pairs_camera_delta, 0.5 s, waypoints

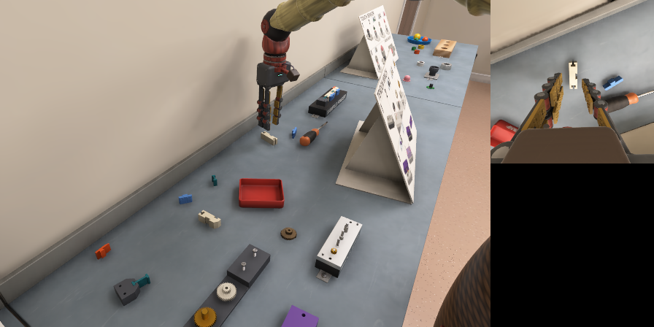R 78 -135 1029, -2 83 55, 78 -33 54, 36. Camera 537, 2 -83 -56

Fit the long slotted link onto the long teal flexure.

position x=+1 y=+9 z=+11 rotation rx=+0.6 ry=-0.1 rz=-0.3
